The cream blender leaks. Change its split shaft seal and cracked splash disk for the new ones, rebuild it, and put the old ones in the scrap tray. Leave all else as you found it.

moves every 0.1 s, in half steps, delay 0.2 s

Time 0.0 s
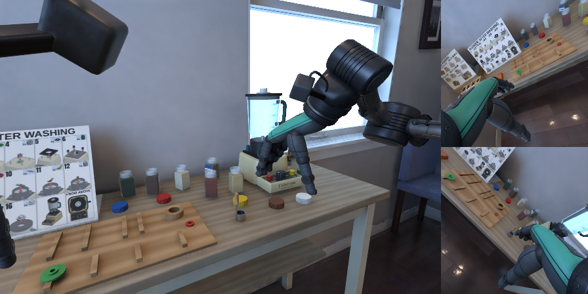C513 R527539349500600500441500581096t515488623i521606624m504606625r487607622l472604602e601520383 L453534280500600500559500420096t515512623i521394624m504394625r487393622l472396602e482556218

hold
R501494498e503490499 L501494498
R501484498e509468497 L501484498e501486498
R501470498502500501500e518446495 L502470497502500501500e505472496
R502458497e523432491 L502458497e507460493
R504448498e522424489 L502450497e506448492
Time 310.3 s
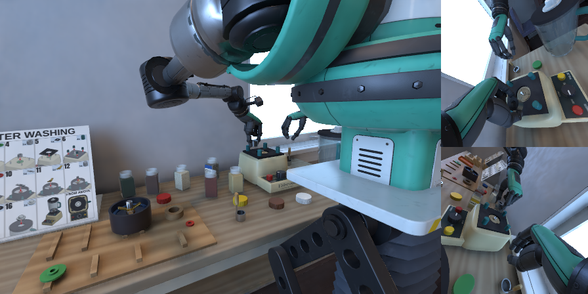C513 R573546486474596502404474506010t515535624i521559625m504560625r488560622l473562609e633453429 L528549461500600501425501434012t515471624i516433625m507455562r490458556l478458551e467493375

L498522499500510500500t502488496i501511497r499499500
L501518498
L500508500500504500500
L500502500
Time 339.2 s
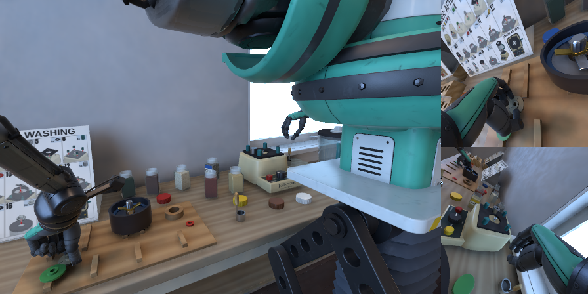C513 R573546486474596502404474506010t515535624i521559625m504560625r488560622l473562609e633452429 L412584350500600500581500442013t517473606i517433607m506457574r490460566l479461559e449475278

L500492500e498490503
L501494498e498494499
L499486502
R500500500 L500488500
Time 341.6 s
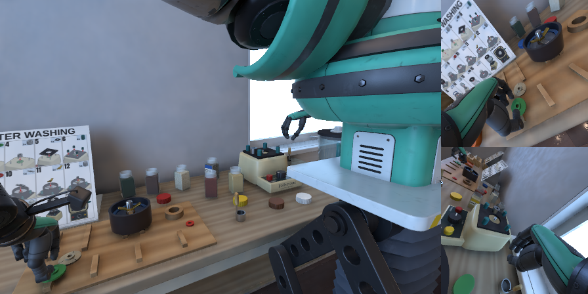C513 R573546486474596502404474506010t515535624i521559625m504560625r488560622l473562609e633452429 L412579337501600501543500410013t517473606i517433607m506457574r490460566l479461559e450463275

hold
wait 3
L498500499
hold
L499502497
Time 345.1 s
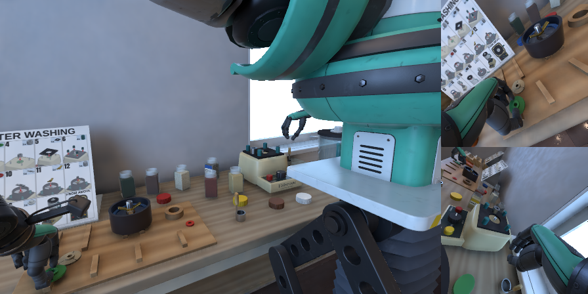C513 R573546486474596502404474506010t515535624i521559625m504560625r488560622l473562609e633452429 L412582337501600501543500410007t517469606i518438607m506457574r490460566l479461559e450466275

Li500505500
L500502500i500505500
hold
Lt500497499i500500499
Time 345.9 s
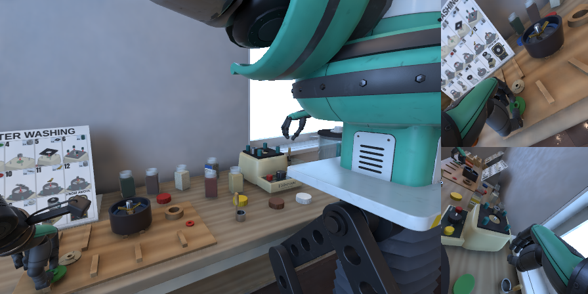C513 R573546486474596502404474506010t515535624i521559625m504560625r488560622l473562609e633452429 L412582337501600500543500410006t518470606i519442607m506457572r490460564l479461558e450466275

L500500500m500500497r500500497
hold
Li501505498m500500497r500499497l500500498
hold
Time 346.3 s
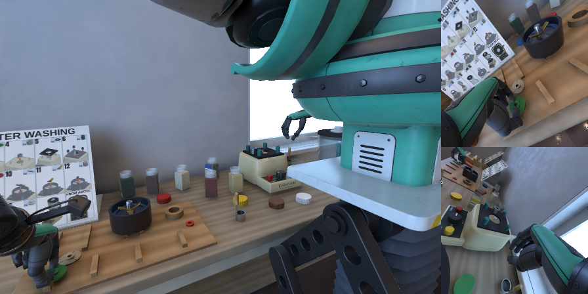C513 R573546486474596502404474506010t515535624i521559625m504560625r488560622l473562609e633452429 L412582337501600501543500410005t518469607i518442608m506457568r490460561l479460555e450466275

hold
L500498500m500499498r500499499l500499499
hold
L500494500
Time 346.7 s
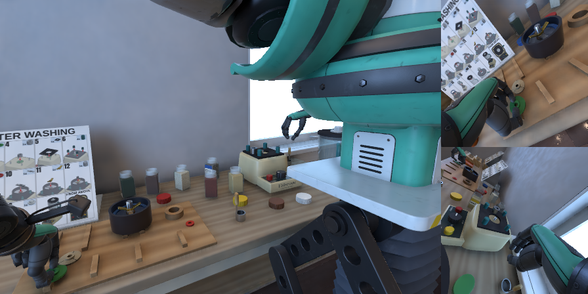C513 R573546486474596502404474506010t515535624i521559625m504560625r488560622l473562609e633452429 L412582337501600501543500410005t518469607i518442608m506456566r490459558l479460553e450466275

L500490500
L500486500
L500484500
L500482500
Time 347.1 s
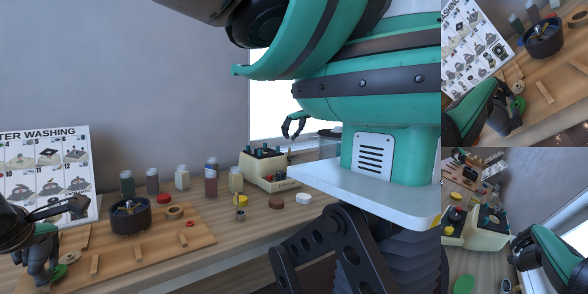C513 R573546486474596502404474506010t515535624i521559625m504560625r488560622l473562609e633452429 L412581337501600500543500410006t518469607i518442608m506455564r490458558l479459552e450464275

L500480500
L500480500
L500480500
L500484500
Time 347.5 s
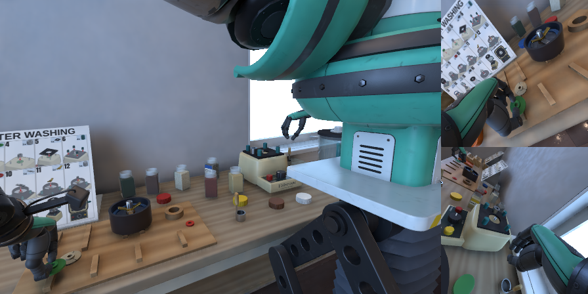C513 R573546486474596502404474506010t515535624i521559625m504560625r488560622l473562609e633452429 L412577337501600500543500410006t518469607i518442608m506455564r490458558l479459552e451461275

L500488500
hold
hold
hold
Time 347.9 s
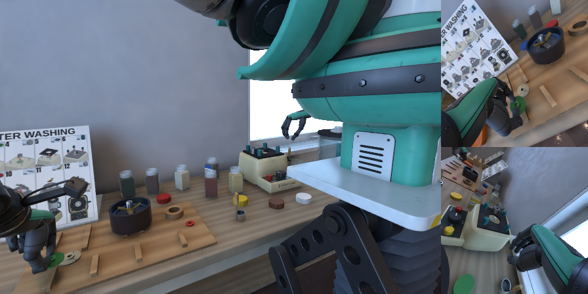C513 R573546486474596502404474506010t515535624i521559625m504560625r488560622l473562609e633452429 L412574337501600500543500410006t518469607i518442608m506455564r490458558l479459552e451458276

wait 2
Le495492511
hold
Le493488514
hold
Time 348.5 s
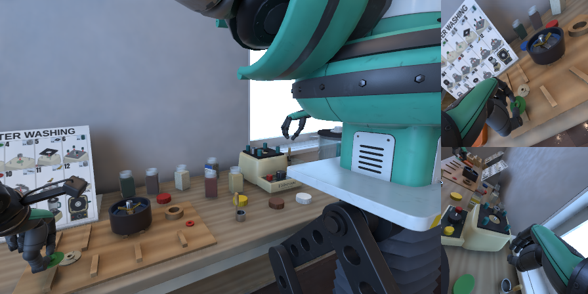C513 R573546486474596502404474506010t515535624i521559625m504560625r488560622l473562609e633452429 L412574337501600500543500410005t518469607i518442608m506455564r490458558l479459552e450457277

Le490488518
L500496500
L500490500
L501478503
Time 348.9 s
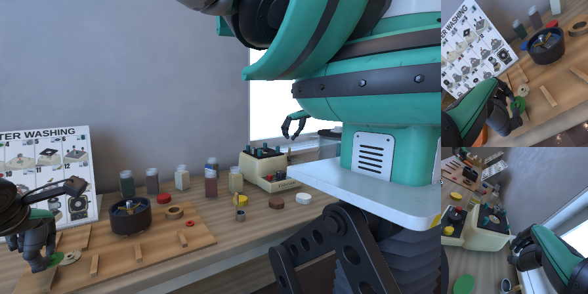C513 R573546486474596502404474506010t515535624i521559625m504560625r488560622l473562609e633452429 L412574337501600500543500410005t518469607i518442608m506455564r490458558l479459552e449455280

L504464505
L509448508
L513432516
L521424526500502500500
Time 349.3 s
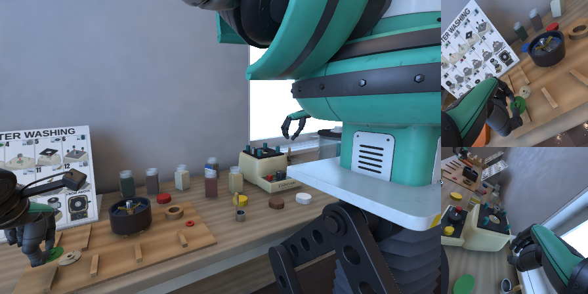C513 R573546486474596502404474506010t515535624i521559625m504560625r488560622l473562609e633452429 L412569338500600500543500410005t518469607i518442608m506455564r490458558l479459552e451449280

L535428544498504499500
L550440561498506499500
L563458575500508500500
L568472581500508500500
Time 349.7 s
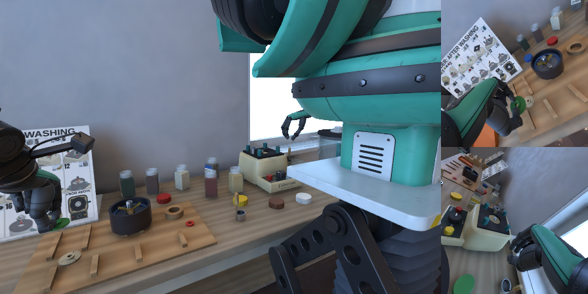C513 R573546486474596502404474506010t515535624i521559625m504560625r488560622l473562609e633452429 L418554344500600500542500409005t518469607i518442608m506455564r490458558l479459552e455437282

L573480582501508498500
L571482580501510498500
L570484582500510500500
L569486584500508500500
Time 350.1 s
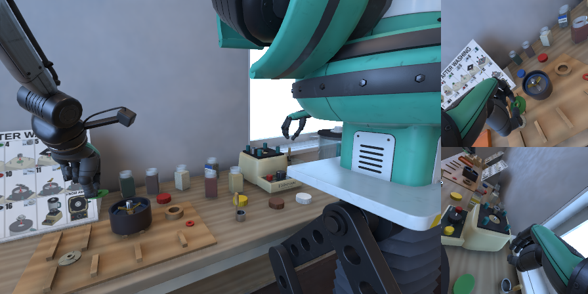C513 R573546486474596502404474506010t515535624i521559625m504560625r488560622l473562609e633452429 L431549360501600500537499407005t518469607i518442608m506455564r490458558l479459552e454443279

L568488585500508500500
L566490584500508500500
L569488584502508501500
L571488580502508501500t499499499i501505497r499499499
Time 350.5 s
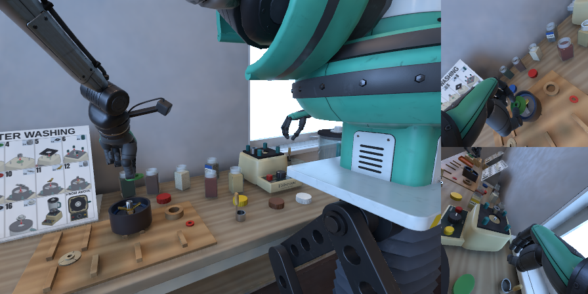C513 R573546486474596502404474506010t515535624i521559625m504560625r488560622l473562609e633452429 L445546377500600499531499405005t518469607i518442608m506455564r490458558l479459552e447454284

L573486577500508500500t500497499i500504499
L573486574500508500500i500502500
L575488574500508500500t500497501i500501502m500501510r500502509l500502507
L475504473500498500500t500496501i500501501
